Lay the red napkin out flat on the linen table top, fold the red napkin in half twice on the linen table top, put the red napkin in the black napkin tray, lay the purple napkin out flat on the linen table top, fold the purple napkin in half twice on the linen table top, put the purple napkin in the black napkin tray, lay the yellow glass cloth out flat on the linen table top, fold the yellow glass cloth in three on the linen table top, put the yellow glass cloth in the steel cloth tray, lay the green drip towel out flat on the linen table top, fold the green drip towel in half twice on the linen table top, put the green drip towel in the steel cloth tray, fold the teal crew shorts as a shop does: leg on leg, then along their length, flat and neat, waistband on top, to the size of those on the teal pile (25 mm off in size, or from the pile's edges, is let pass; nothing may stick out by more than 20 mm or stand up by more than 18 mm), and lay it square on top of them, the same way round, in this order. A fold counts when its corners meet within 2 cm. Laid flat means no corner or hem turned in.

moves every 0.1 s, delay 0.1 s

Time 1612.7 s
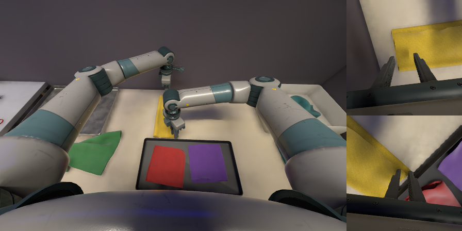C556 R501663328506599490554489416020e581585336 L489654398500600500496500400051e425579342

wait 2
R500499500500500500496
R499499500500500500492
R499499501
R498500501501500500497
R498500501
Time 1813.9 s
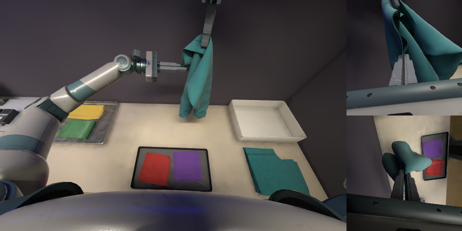C556 R527558369500600500468500405005e589479310 L513588376599511508504531405003e381595317

hold
hold
hold
hold
hold
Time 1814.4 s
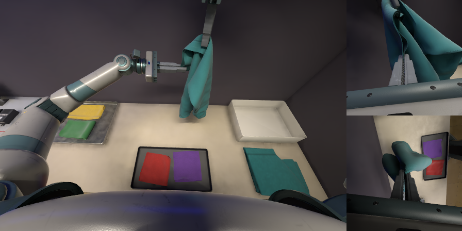C556 R527558369500600500468500405005e589479310 L513588376599511508504531405003e381595317

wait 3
L500498499
R501499498 L497493498499500503500
R501500498 L492486498497500507500
R502501498 L485476497494499512500e484450511
R502502498 L479468496491499516500
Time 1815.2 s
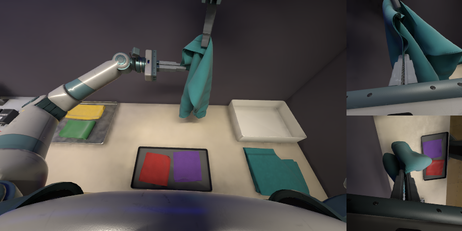C556 R527558369500600500468500405005e589479310 L512586376599513508503529404003e380592318

R502502498 L476463496490499518500
R502502498 L475462496489500519500
R502502498 L477464496489500519500e496437510
R502502499 L478467497489500520500
R503501499 L481472496489500520500
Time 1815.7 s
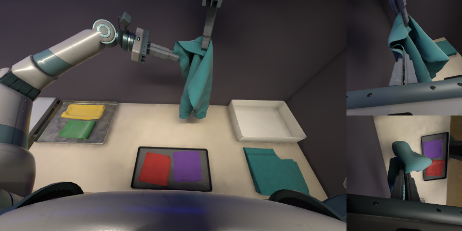C556 R528560369500600500468501405005e590480311 L503573375593537505499516401003e373566322

R503501498 L484476496490500519500
L488482495492500516500
R502500498499500500508 L492486496494500513500
L495490497496499509500
R501499499500500500509 L497492497
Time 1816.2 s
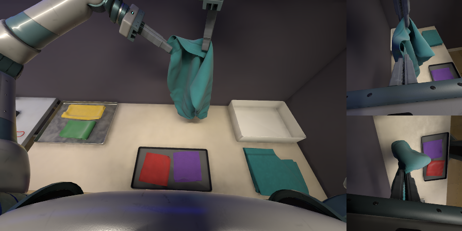C556 R528561369500600500468500405006e590480311 L496564374581559499497502400003e376548325

R501499499 L498494497499500503500
R501500498500500500514 L499494497
L499493498500500502500
R502500498500500500490 L499493498
L499493499501500502500
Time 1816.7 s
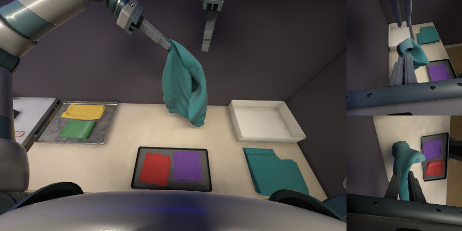C556 R529562369500600500468500405021e591481311 L495562373577563497497500400003e378544326

R502500498 L499492498e503492501
L499493498500500501500
R501500498500500500505 L499493498500500501500
Re497500502 L499492498500500502500
R501500498500500500503 L499493497
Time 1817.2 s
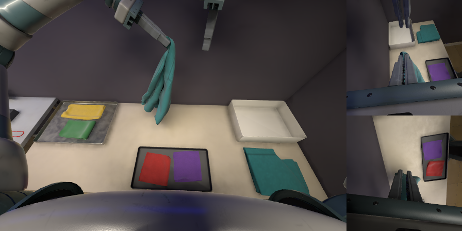C556 R529561369500600500468500405016e591481311 L494559373576565498497500400003e378540326

R502500498 L499493497500500502500
R502500498500500500503 L499493497500500502500
L499493497500500502500
R502500498500500500504 L499493498500500502500
L499493498500500502500
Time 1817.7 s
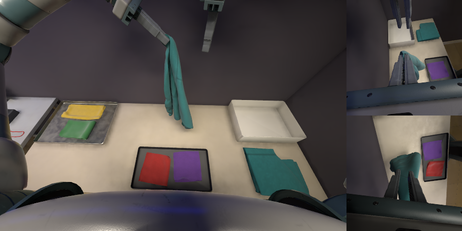C556 R529562369500600500468500405022e591480311 L493557373574568498497500400003e379537326

R502500498500500500504 L499493498500500503500
L499493498500500503500
R502499498500500500506 L499493498501500504500
L499493497501500504500
R502499498500500500506 L498494497500500504500
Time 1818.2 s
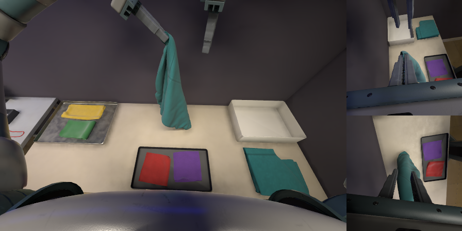C556 R530562369500600500468500405036e591480310 L493555373571571498497500400003e380534326

L499495497500500504500
R501500498501500500504 L499496498500500504500
L499497498500500504500
L499498498500500503500
R501499499 L500498498
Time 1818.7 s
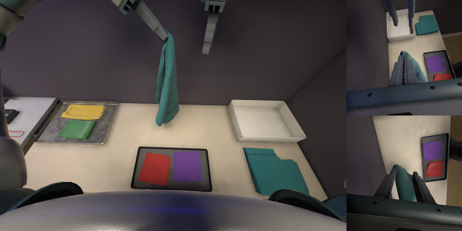C556 R530562369500600500468500405046e591480310 L492554372566575498497500400003e382531327

hold
hold
hold
hold
R506494497500500502505 L499493498500500504500
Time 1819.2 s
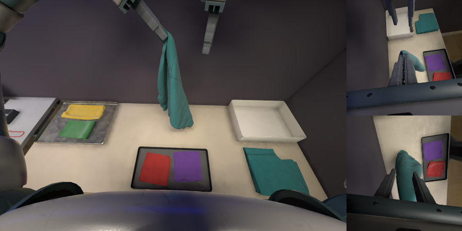C556 R530562369500600500468500405046e591480310 L492554372565576498497500400003e382530327

R513489497500500504508 L497486497501500508500
R522484496500500508500 L495477496501500513500
R530483495500500510506 L494472495501500517500
R535486494500500511500 L494470495501500520500
R536491494501500512500e545515483 L495472495501500521500e537456502
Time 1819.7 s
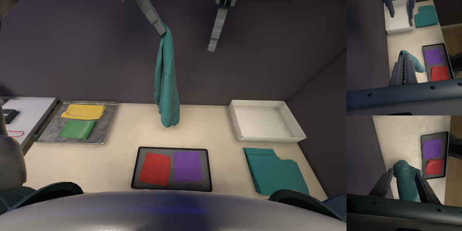C556 R536558368494600500468498405060e600482307 L490548372555583498497500400003e388522328

R535499494503500514500 L495475496501500519500
R534507494505500516503 L495478496501500516500
R535517493507500517500 L496481496500500513500
R535526493508499518500 L497484496500500511500
R533534493508499518500 L498487496500500511500
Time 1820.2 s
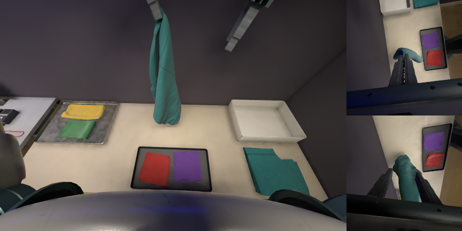C556 R551559366471596506469497405063e628494295 L487537371531595499497500400003e401505328

R530539493508499517503e554552474 L498488496501500510500
R522542493508499518500 L498489497501500511500
R515543493508499518500 L496490498501500511500
R505542492507500519500 L496491498501500510500
R499541493507500519500 L497492498501500508500
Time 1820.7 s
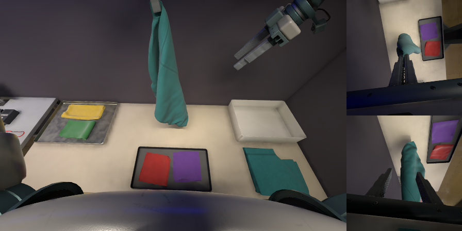C556 R561575365450585514471499404066e645512286 L487534370517598499497500400003e408499328

R494540494507500520500e522549485 L498493498500500507500e518487497
R492541495506500520500 L498494498500500506500
R490542495506500520500 L498494498500500506500e517485495
R490542495506500520500 L499494498501500506500e516485494
R490542495506501521500 L499495499501500506500
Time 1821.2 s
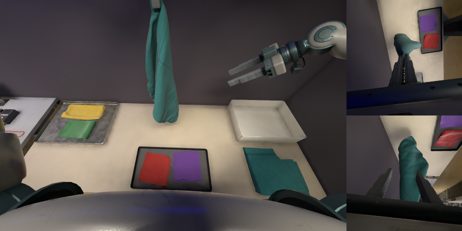C556 R559592363428566521472500404066e655533279 L486532370507600500497500400003e414494327

R490541495506501521500 L499496498501500505500e515488495
R487539496506501519500e502548499 L498498498
R484536497506501518500 L497498498500500502500
R479534498506501517500
R475534498506501517500
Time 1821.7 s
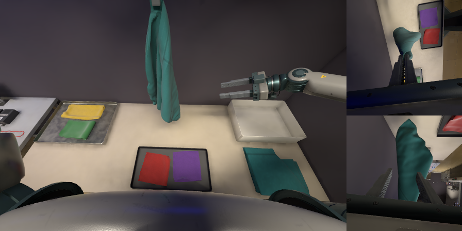C556 R554609361413542525472499404066e658553277 L486530370500600501497501400003e418489324

R473531498506501516500
R476527498505501514500
R481520498504500511500
R488512498
hold
